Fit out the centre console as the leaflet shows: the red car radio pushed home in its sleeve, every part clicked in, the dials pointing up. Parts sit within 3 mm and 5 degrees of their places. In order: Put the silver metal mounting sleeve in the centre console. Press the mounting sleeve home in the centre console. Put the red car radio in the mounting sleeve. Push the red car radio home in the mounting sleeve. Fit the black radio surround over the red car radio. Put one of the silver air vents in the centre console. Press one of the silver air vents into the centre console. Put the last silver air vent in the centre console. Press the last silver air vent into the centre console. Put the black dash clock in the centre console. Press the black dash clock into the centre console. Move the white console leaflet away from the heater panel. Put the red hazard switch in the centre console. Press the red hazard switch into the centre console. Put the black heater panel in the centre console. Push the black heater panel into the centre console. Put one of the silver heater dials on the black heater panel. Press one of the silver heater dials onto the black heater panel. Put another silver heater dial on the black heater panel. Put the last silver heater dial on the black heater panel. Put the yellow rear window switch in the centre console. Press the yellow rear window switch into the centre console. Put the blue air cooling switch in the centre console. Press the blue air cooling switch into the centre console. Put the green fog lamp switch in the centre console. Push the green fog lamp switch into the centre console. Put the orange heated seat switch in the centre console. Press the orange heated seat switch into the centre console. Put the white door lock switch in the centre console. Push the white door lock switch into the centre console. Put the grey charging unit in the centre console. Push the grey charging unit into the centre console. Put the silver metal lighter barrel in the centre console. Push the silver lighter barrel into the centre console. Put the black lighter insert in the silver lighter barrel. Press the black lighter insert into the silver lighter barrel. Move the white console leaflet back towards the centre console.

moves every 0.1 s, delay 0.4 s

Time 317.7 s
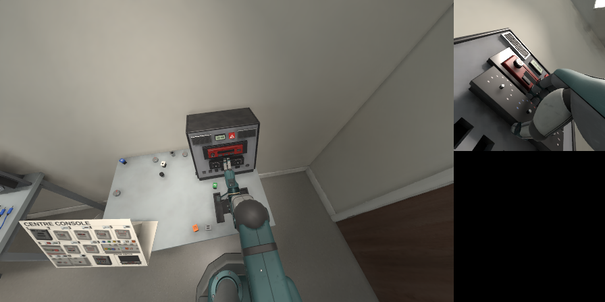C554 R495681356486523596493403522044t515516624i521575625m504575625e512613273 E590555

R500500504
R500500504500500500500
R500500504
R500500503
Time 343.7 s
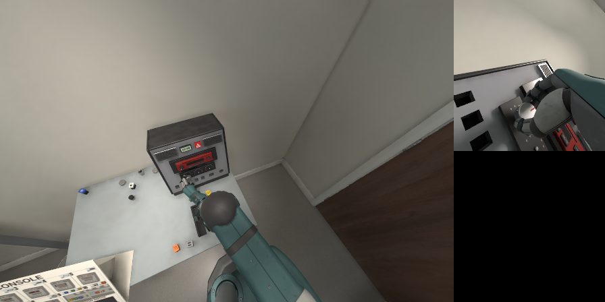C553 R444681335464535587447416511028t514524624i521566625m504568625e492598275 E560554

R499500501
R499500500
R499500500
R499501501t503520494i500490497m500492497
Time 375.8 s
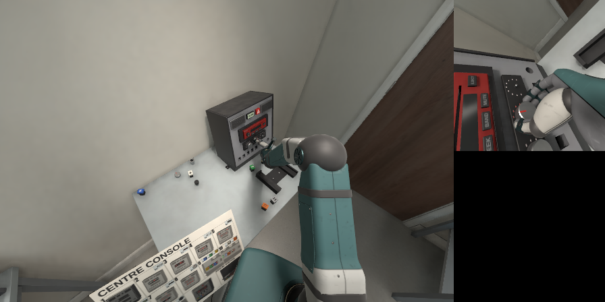C547 R541657414448509585568565534031t515523624i521569625m504570624e547565305 E527548

Rt500499500m499513503
R499502502t500502500m499512503
R503500497500500500500t500503500m500512503
R506498492500501499500m500509502
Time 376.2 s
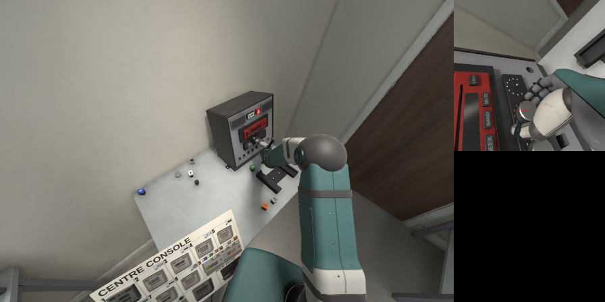C547 R541656414448509585568565534049t515513624i521579625m504576623e547565305 E527548

R509495487m500497500
R510495487501501500500m500491499
R507498493501501500500m500491499
Rm500494499
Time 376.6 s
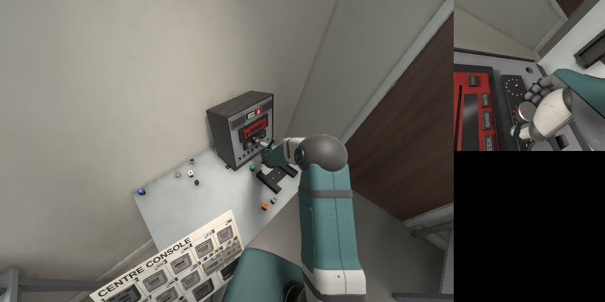C547 R542656413448510585568565534055t515513624i521579625m504587626e548564304 E527548

hold
hold
R505497492500501499500
R509495484499501499500
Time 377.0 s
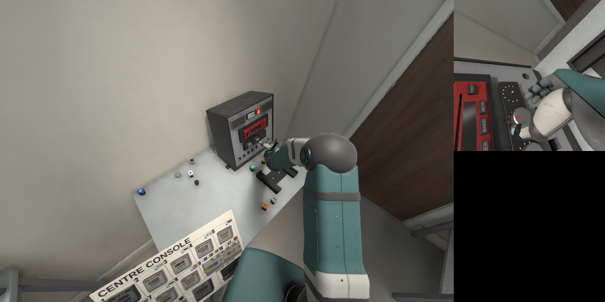C547 R545655409450510586569565533051t515514624i521579625m504582626e549561302 E527548

R504495479498499497500
R492498477496496495500
R477502474493492493500
R464505471491488491500
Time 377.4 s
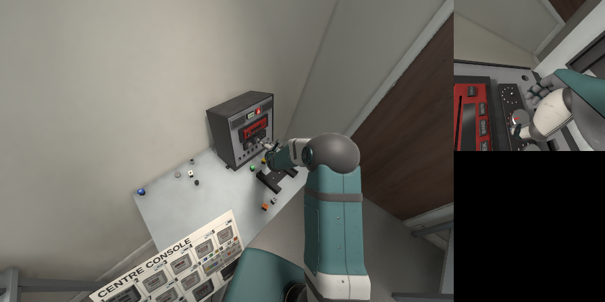C547 R547654406450510586570564532050t515514624i521579625m504579625e549561301 E527548

R456507468490485489500
R451509467490482487500
R449511466490480486500
R449511466491478485500
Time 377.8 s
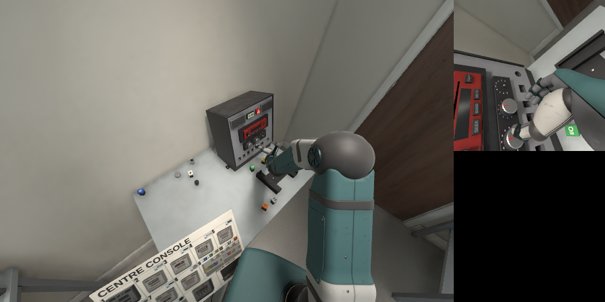C547 R541654396445521581572561533050t515514624i521579625m504579625e548555296 E527548

R450511468493477484500
R451510472494476484500
R452509477496475484500
R452508482498474484500
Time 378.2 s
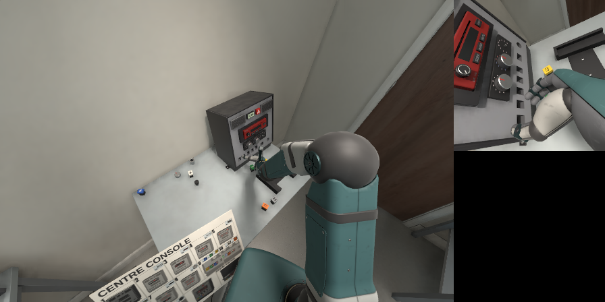C547 R522659381433543560573552545050t515514624i521579625m504579625e542550289 E527548

R452508487499474484500
R452508492500474485500
R452507497502474486500
R452505501503474486500
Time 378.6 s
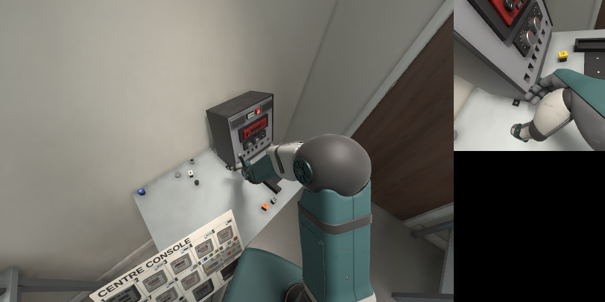C547 R502664369429563532564539566050t515514624i521579625m504579625e535548285 E527548

R452502503504474486500
R451500506505474486500
R449500507505474487500
R447501508505474487500
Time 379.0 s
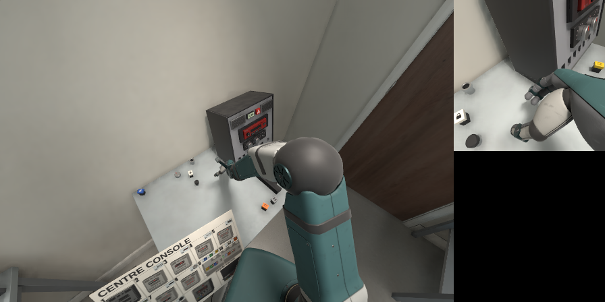C547 R483668366437578507542526587050t515514624i521579625m504579625e528550286 E527548

R445503510506474488500
R443506511507474488500
R441511514507475489500
R442515515508476490500
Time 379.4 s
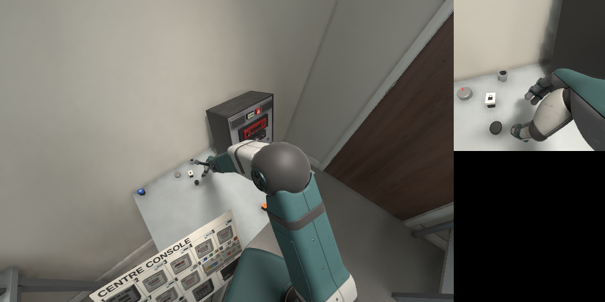C547 R463669368455589491510514598050t515514624i521579625m504579625e519556289 E527548

R451517513507480492500
R462516509506485495500
R473513507505490497500
R481511506505493499500
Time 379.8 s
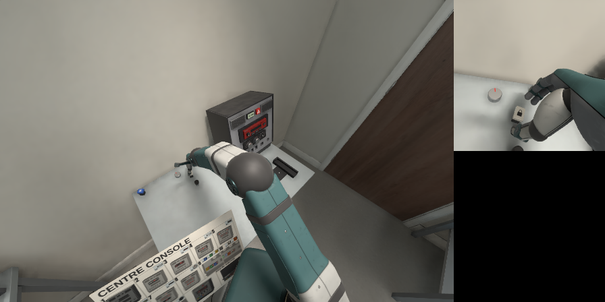C547 R440673373476596487474507596050t515514624i521579625m504579625e508568294 E527548

R488508505504495499500
R491506503502497500500
R494504502501498500500
R496503501501499500500
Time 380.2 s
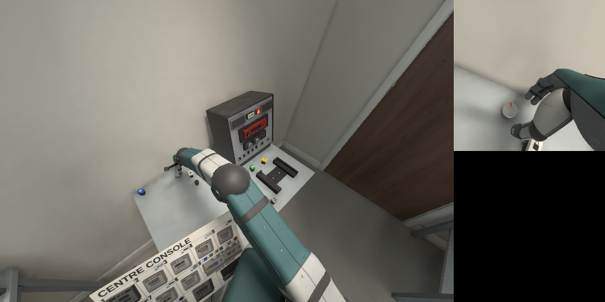C547 R425679377487599491454503589050t515514624i521579625m504579625e498583298 E527548

hold
hold
hold
R499505500
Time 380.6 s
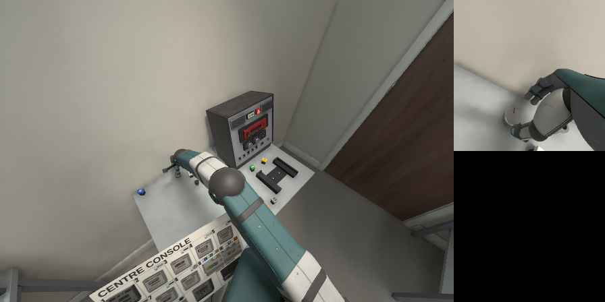C547 R422682378489599493450500587050t515514624i521579625m504579625e496589299 E527548

R497511500
R497515499500499500500
R498515499
R499513499
R499512499
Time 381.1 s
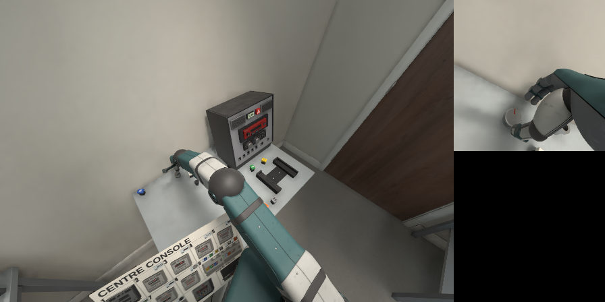C547 R421683378488599493450500587050t515514624i521579625m504579625e496590299 E527548

R499509500
R499506501
R499504500
R500503500
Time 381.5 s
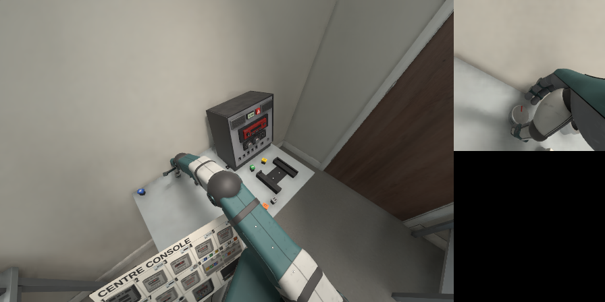C547 R420689378489599493450500586050t515514624i521579625m504579625e494594300 E527548

R500502500
R500501500
hold
R500500499
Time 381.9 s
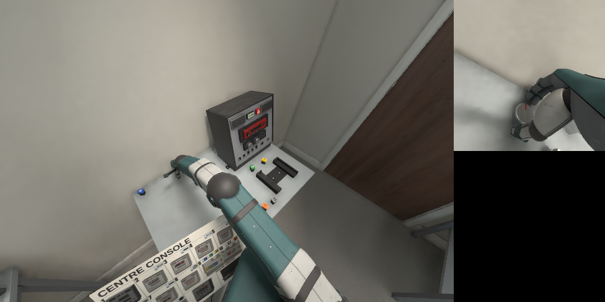C547 R420692378488599493449500586050t515514624i521579625m504579625e494597300 E527548

hold
hold
hold
Rt500511500i500488500m500488500
hold
